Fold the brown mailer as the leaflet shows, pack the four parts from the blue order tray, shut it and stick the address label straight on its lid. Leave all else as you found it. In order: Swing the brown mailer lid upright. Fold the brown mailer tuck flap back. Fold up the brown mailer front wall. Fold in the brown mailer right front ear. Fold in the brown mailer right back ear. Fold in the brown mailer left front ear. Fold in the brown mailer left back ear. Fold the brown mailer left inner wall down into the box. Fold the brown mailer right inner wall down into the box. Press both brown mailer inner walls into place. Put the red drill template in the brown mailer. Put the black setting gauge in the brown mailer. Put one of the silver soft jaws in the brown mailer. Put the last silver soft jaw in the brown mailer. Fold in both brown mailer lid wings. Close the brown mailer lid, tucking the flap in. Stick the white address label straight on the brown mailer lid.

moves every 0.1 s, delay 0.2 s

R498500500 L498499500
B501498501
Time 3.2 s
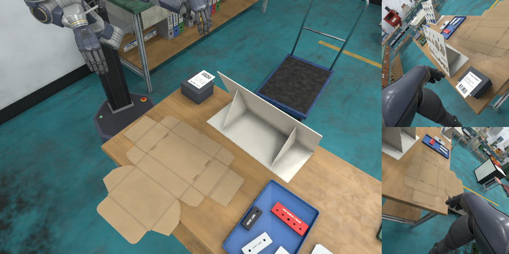C552 R416645451499600500551501414096t515488623i521606624m504606625r487607622l472604602e413655512 L511635500500600500448500586096t515512623i521394624m504394625r487393622l472396602e506648563

B502494505
R498499500 L498499500 B504488511
B506482516
B509475521
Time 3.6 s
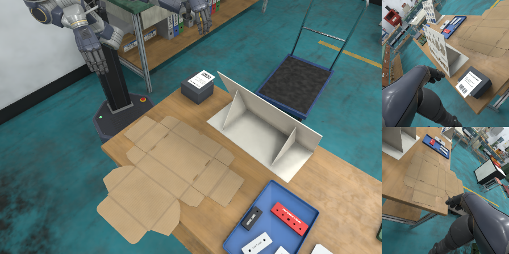C552 R416644450499600500552501415096t515488623i521606624m504606625r487607622l472604602e412655511 L510635500500600500447500585096t515512623i521394624m504394625r487393622l472396602e504648563

B511470526
B513465530
R499500500 B515460534
B517455539
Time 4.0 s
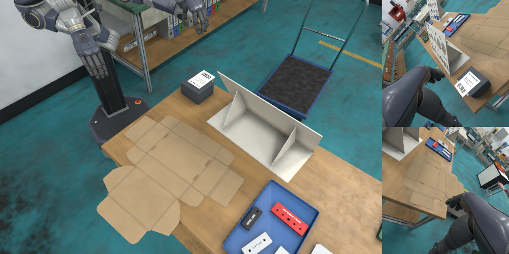C552 R416644442499600500559501419096t515488623i521606624m504606625r487607622l472604602e408655502 L506635499500600500441500581096t515512623i521394624m504394625r487393622l472396602e495648562

B518451543
B520447546
B522443549
B523441552
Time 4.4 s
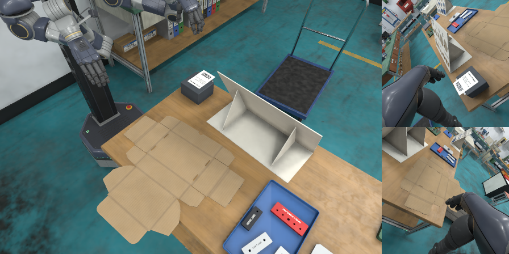C552 R419644430499600500569501427096t515488623i521606624m504606625r487607622l472604602e403655489 L500635498500600499431500572096t515512623i521394624m504394625r487393622l472396602e481648559

B524438554
B525436556
B525435557
B526434558
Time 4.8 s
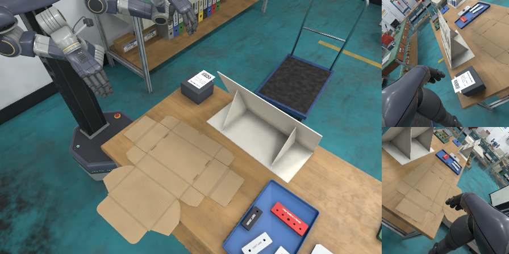C552 R424644414499600500580501440096t515488623i521606624m504606625r487607622l472604602e398655470 L493635496500600499420500559096t515512623i521394624m504394625r487393622l472396602e464648552

B526433558
B526434558
B526435557
B526436556
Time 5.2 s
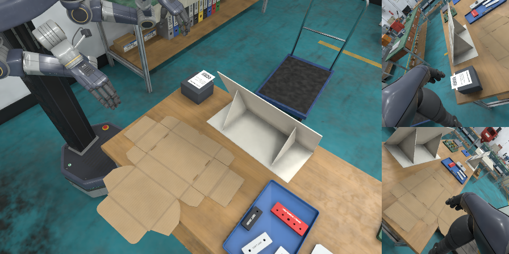C552 R432645399499600500589501455096t515488623i521606624m504606625r487607622l472604602e397655449 L486635491500600500410500544096t515512623i521394624m504394625r487393622l472396602e447648542

B525437555
B523440553
B522443550
B521446547
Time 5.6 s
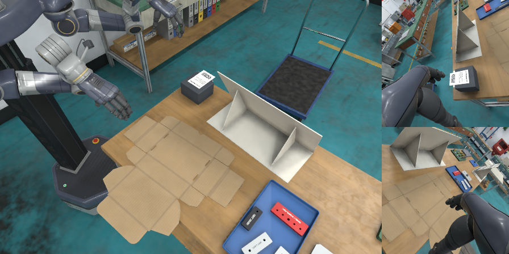C552 R443645386499600500596501471096t515488623i521606624m504606625r487607622l472604602e400655430 L480635486500600500404500528096t515512623i521394624m504394625r487393622l472396602e433648530

B519449544
B517454541
B515458537
B514463532
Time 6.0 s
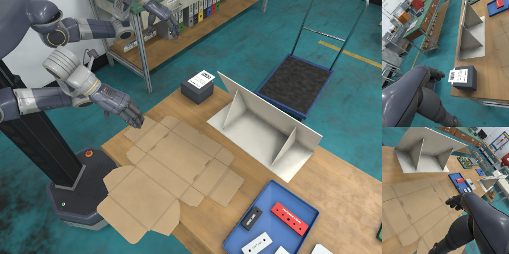C552 R453645377499600500599501484096t515488623i521606624m504606625r487607622l472604602e404655414 L476635481500600500401500515096t515512623i521394624m504394625r487393622l472396602e423648518

B512468527
B509474522
B507480518
B505486513
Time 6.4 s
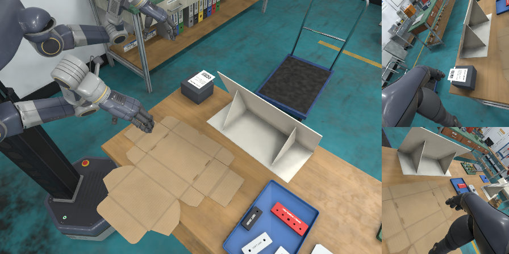C552 R460645372499600499600501493096t515488623i521606624m504606625r487607622l472604602e408655405 L474635478500600500400500506096t515512623i521394624m504394625r487393622l472396602e418648510

B503491507
hold
hold
hold
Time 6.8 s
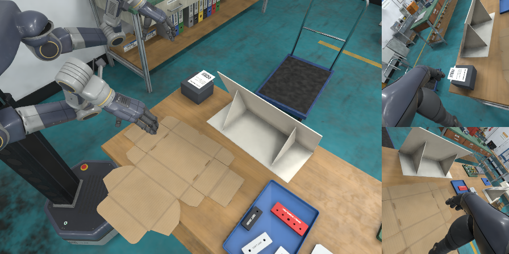C552 R462645371499600499600501496096t515488623i521606624m504606625r487607622l472604602e409655402 L473635477500600500400500503096t515512623i521394624m504394625r487393622l472396602e417648507

hold
hold
hold
R501503479500499494500e501502498 L504501488500504500500e499496503
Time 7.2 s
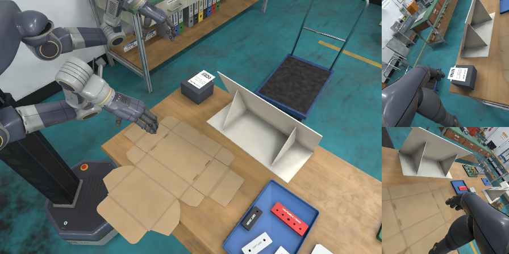C552 R462644371499600499600501496096t515488623i521606624m504606625r487607622l472604602e409655402 L473635477500600500400500503096t515512623i521394624m504394625r487393622l472396602e417648507

R503507461500498489500 L509504478500508500500e498491505
R502510454501498488500 L510505474500510500500e500490504
R500511454501498487500 L509505473500510500500e501491502
R500513456501498487500 L509505474500509499500e503493499
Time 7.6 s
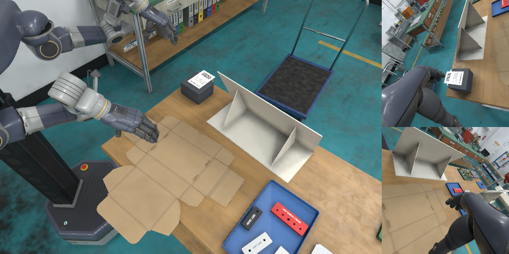C552 R463647358512599500599488498096t515488623i521606624m504606625r487607622l472604602e412658399 L476637470500600500401500514096t515512623i521394624m504394625r487393622l472396602e417645509

R501514457500498487500 L508505476500509499500
R500516458500498487500 L508507477500510500500
R498516459500499487500 L509508477500510500500
R497517460500499487500e507510481 L509509476500510500500
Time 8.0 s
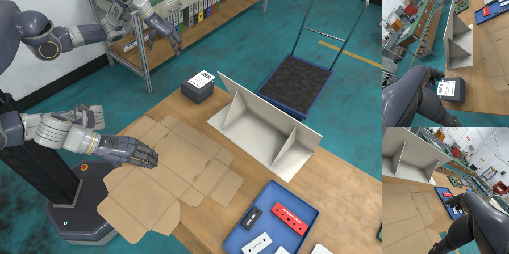C552 R465653339532595501595468501096t515488623i521606624m504606625r487607622l472604602e415663390 L480640459500600500404500528096t515512623i521394624m504394625r487393622l472396602e419643507

R498518461501498487500 L509510477500510499500e507503491
R498519463501498488500 L509510478499509499500
R497520464500498489500 L507510478499509500500
R497521463500498490500 L507511478500510500500
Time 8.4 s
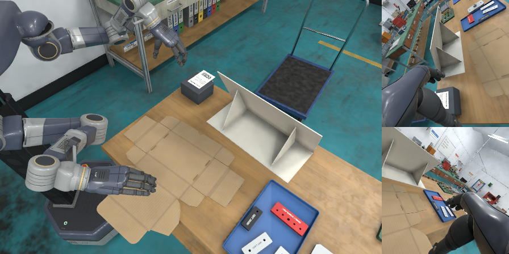C552 R464661322549587502587451503096t515488623i521606624m504606625r487607622l472604602e418667381 L485644449500600500409500542096t515512623i521394624m504394625r487393622l472396602e422645502

R498522462501499492500e508506472 L507511479500510499500
R497525462501499493500 L507512480500509499500
R497528462501499493500 L506512481500509500500
R496529463501499493500e502507469 L505512481500510500500
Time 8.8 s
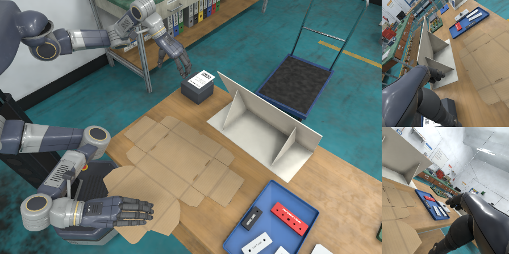C552 R464671305560580504580440505096t515488623i521606624m504606625r487607622l472604602e420671368 L488650440500600500417500555096t515512623i521394624m504394625r487393622l472396602e425647497

R496530464500499493500 L505513482500510500500
R494532467500499493500 L505513482500509500500
R492533472501499493500 L505514482500509499500
R489533478501499493500e493509476 L505514484500510499500
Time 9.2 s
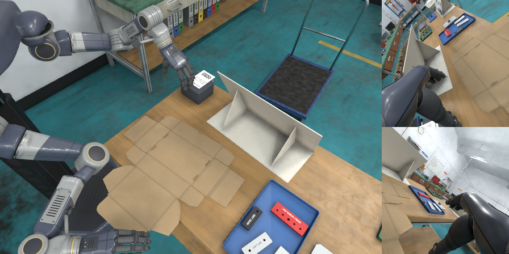C552 R462685289568573506572431506096t515488623i521606624m504606625r487607622l472604602e420675354 L491656431499600500426500567096t515512623i521394624m504394625r487393622l472396602e428650492

R486534483500498493500 L504514485500510500500
R484536486500498493500 L504515485499509500500
R483539487501498492500 L504515484499509500500
R485542490501497492500e483511475 L504515484500510500500
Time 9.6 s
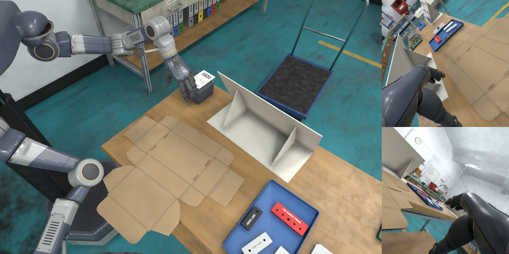C552 R457701281576565509564424508096t515488623i521606624m504606625r487607622l472604602e414680344 L493663424500600500437500577096t515512623i521394624m504394625r487393622l472396602e429652488

R488543494501497493500 L503516486500510499500
R491544502501496494500 L503516487500509499500
R493545511501494494500 L503516488500509500500
R494542520501494495500 L503516489500509500500
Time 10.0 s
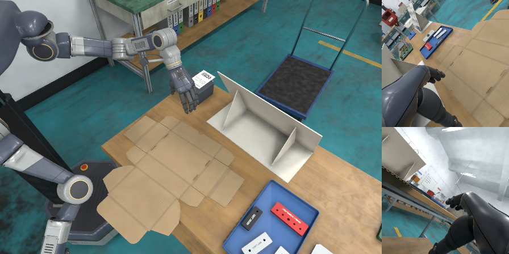C552 R452720279582555514554417509096t515488623i521606624m504606625r487607622l472604602e406685333 L495670417500600500449500586096t515512623i521394624m504394625r487393622l472396602e431654483

R494537527502494495500 L502517489499507500500
R495523531501493496500 L502518489499506500500
R496509531500493498500 L501519490500506499500
R498503533500493499500e502504518 L501521491500506499500
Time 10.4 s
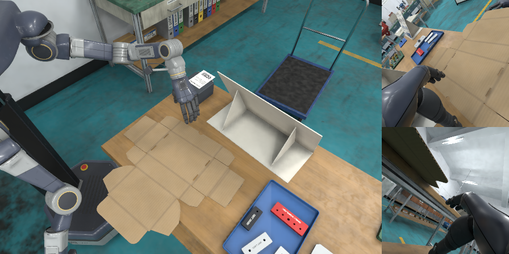C552 R450735290585548523546412513096t515488623i521606624m504606625r487607622l472604602e397690331 L497678411500600500459500591096t515512623i521394624m504394625r487393622l472396602e432656478

R500501536500492500500 L502522490500506500500
R502499540500492500500 L502523489499506500500
R504499542501492500500 L501523489499506500500
R506498544501492500500e487509535 L500523490500506499500
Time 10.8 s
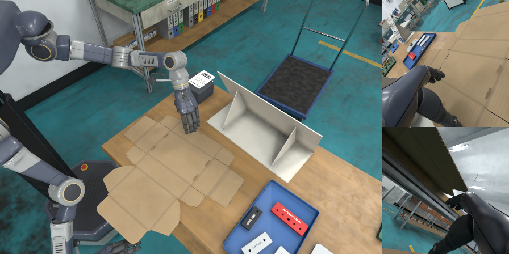C552 R450736306582547533544412518096t515488623i521606624m504606625r487607622l472604602e398692341 L498688406500600499468500595096t515512623i521394624m504394625r487393622l472396602e432659473

R508497546500493500500e476513538 L498524491500506499500
R508496549500493500500e469512537 L498525492499506500500
R508496548500493499500e467510529 L498524493499505500500
R505497530500495499500 L498515497500503499500
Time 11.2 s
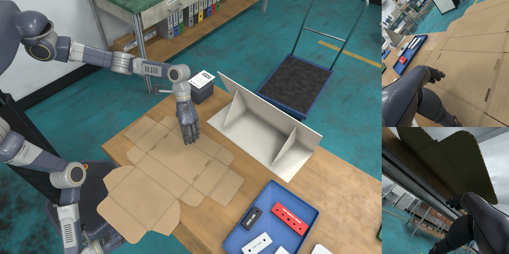C552 R454735326577548542542412523096t515488623i521606624m504606625r487607622l472604602e389697358 L498699402500600499478501597096t515512623i521394624m504394625r487393622l472396602e431662469

R501498510
hold
R499499501 L499499500
hold
hold
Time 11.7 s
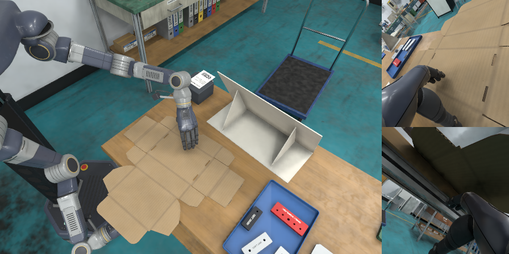C552 R456735334576548545541412524096t515488623i521606624m504606625r487607622l472604602e384698362 L498703401501600499480501598096t515512623i521394624m504394625r487393622l472396602e431663468

hold
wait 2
R499499501 L498498501
hold
hold
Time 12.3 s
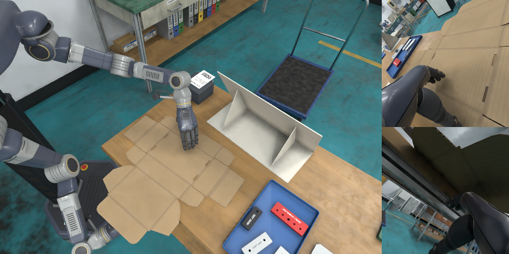C552 R456735334576547545541412524096t515488623i521606624m504606625r487607622l472604602e384698362 L498703401501600499480501598096t515512623i521394624m504394625r487393622l472396602e431663468

hold
L499501499
L500503499
L500504500
L499503501500500501500
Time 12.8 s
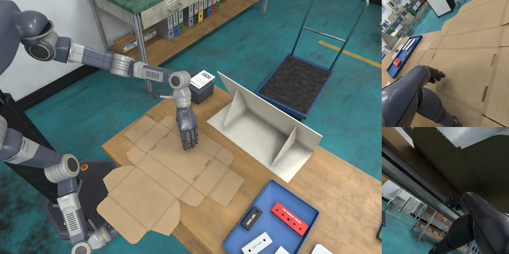C552 R455735334576547545541412524096t515488623i521606624m504606625r487607622l472604602e384698362 L498703401501600499480501598096t515512623i521394624m504394625r487393622l472396602e431663468

L499503501
L499503500
hold
hold
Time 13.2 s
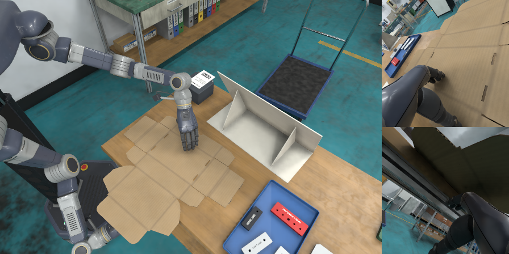C552 R455735334576547545541412524096t515488623i521606624m504606625r487607622l472604602e384698362 L498705401500600499480501598096t515512623i521394624m504394625r487393622l472396602e431663467

hold
R500490499 L499502501
R500481498 L499503501m500499500
R500478499499500501500
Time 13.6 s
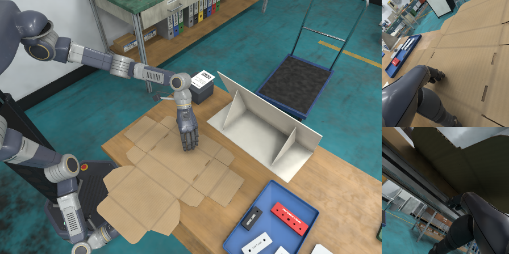C552 R456733334576547545541412524096t515488623i521606624m504606625r487607622l472604602e384698363 L498705401500600498480502598096t515512623i521394624m504394625r487393622l472396602e431663467

R500478500498500503500
R500477501497500505500
R500477502497500505500
R500478503497500505500 Lm499499501
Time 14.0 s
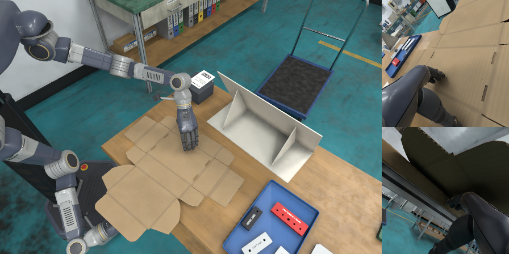C552 R456723334573552544545415527096t515488623i521606624m504606625r487607622l472604602e382698368 L498705401500600498480502598096t515512623i521394624m504394625r487393622l472396602e431664467

R500478503496499506500
R502478504496499506500
R504479505496498506500m500501500
R505479506496498506500
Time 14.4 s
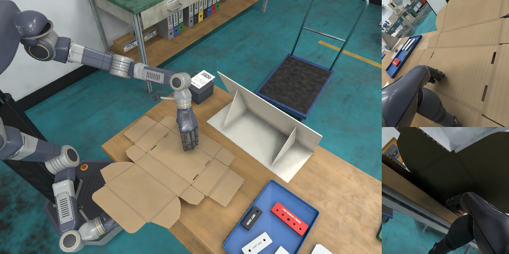C552 R456714335568561541552421532096t515488623i521606624m504606625r487607622l472604602e382697371 L498705401500600498480502598096t515512623i521394624m504394625r487393622l472396602e431664467

R505480507495498507500
R506481510494498508500 Lm499498500
R508482512494498508500m500501499
R510484513494497509500
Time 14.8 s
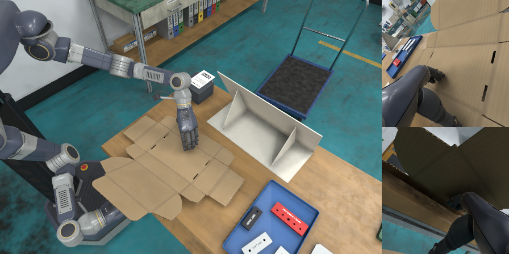C552 R458706338559571538560430539096t515488623i521606624m504606626r487607622l472604602e382696372 L498704401500600497480503598096t515512623i521394624m504394625r487393622l472396602e430664467

R510486513493497510500m501502499
R510488513493498509500 L499506500m499497501
R510490512493498508500
R506494508495499505500
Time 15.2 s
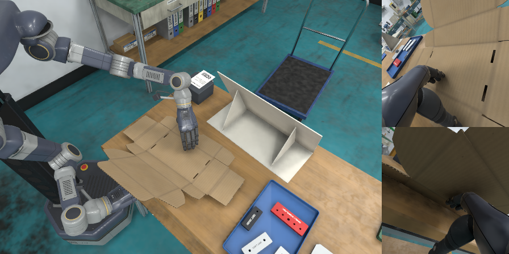C552 R462700343547582533567443547096t515488623i521606624m504606625r487607622l472604602e386695372 L498704401500600497480503598096t515512623i521394624m504394625r487393622l472396602e430664467

R502498503
Lm499497500
hold
R500500502500499501500m500503500
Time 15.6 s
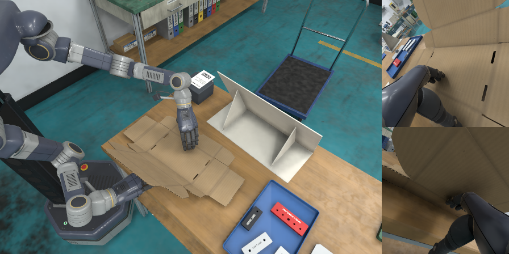C552 R464699345543585530569448550096t515488623i521606624m504606625r487607622l472604602e387695373 L498705401500600497480503598096t515512623i521394624m504394626r487393622l472396602e430664467

R502497507497499504500
R503495513494498507500
R505496516493497508500 Lm499496500
R507497515493497509500
R507498513493497509500 Lm499496499
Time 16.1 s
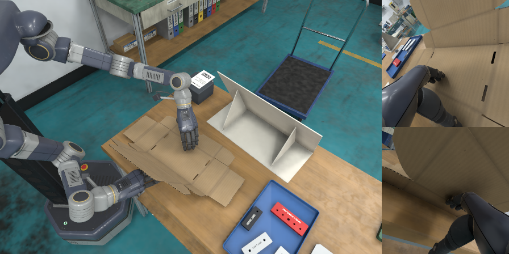C552 R464697348536590526572456553096t515488623i521606624m503606626r487607622l472604602e389694373 L498705401500600497480503598096t515512623i521394624m504394626r487393622l472396602e430664467

R508498512492498509500
R508496510492498509500m501504499 Lm501501500
R507494510492498509500 Lm501502501
R508493511493499508500m501503499 Lm502503501
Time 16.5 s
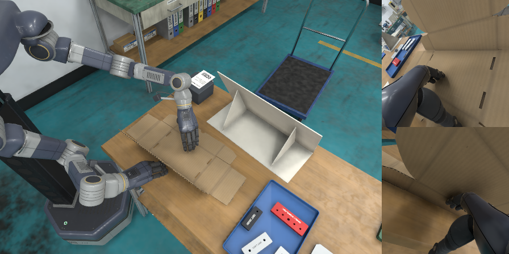C552 R468697353522596517576472559096t515488623i521606624m504606626r487607622l472604602e395690374 L498705401500600498480502598096t515513623i521394624m502389624r487393622l472396602e431664467

R509493513494500507500 Lm502504501
R509495514495499506500
R509498514496499505500m501503499 Lm501504501
R505500509 Lm501504501
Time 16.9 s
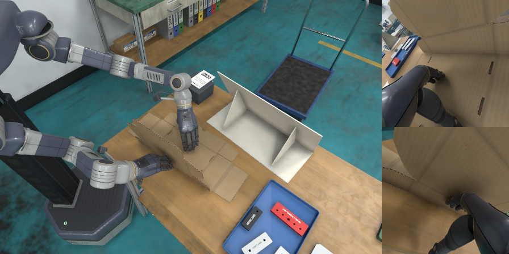C552 R471694357510599507578487562096t515488623i521606624m504606625r487607622l472604602e400687376 L498705401500600498480502598096t515513623i521394624m504391625r487393622l472396602e431664467

R501500504499499501500
hold
R500501501 Lm501504501
R499501501 L498503501501500501500
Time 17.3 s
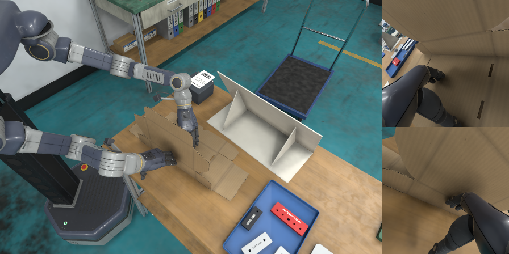C552 R473693360507600505578492562096t515488623i521606624m504606625r487607622l472604602e401686377 L498705401500600498480502598096t515513623i521394624m504393625r487393622l472396602e431664467

R497497501e503497504 L498503501499500505500
R496493502m500502499 L499504501498500508500
R496490502 L499505501498500510500
R495490502 L499506501499500510500
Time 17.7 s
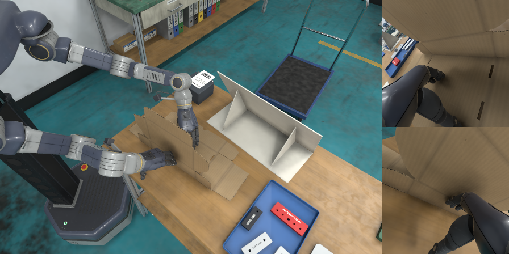C552 R472693360507600505578492562096t515488623i521606624m504607625r487607622l472604602e402685378 L498705401496600496480503598096t515513623i521394624m504393625r487393622l472396602e432662466

R495490501500499500500 L499507501499500510500
R496490501 L498508501499500510500
R497490500501499500500m500503500 L496508498500501507500t501498501m500503502
R498489499 L493508496
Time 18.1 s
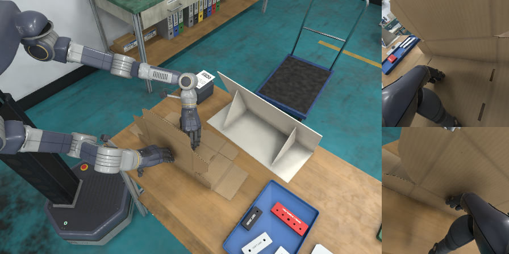C552 R471688360507600504577492563096t515488623i521606624m504606625r487607622l472604602e404684378 L498705401483598491479505598096t515513623i521394624m505394625r487393622l472396602e435657460

R498489499 L491508494m500502502
R499489499 L489509493
R500489499 L489509493m501499501
R500489499 L490509493t500498501
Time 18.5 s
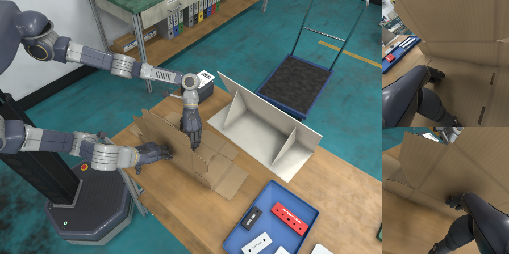C552 R470684360507600505577492563096t515488623i521606624m504607625r487607622l472604602e406682378 L497705399480597489478506597096t515513623i521394624m503397625r487393622l472396602e434658459

R500492499 L490509492m502498501
R499495499m500501500 L490509492m502497501
L490509493m503497501
L490509493m502497501
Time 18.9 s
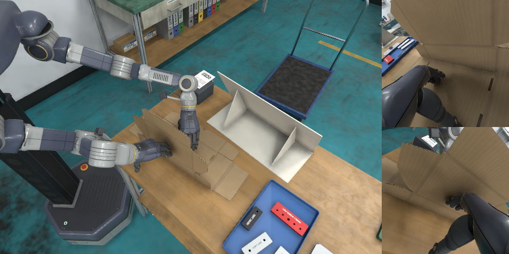C552 R470680360507600505577491564096t515488623i521606624m504607625r487607622l472604602e408680378 L495705397480597489478506597096t515513623i521394624m503396625r487393622l472396602e433660460

Rm500501499 L490509493t501497501m502497501
R500501499 L491508493
R502501501m500501499 L492508495
R503502504 Lm501499500
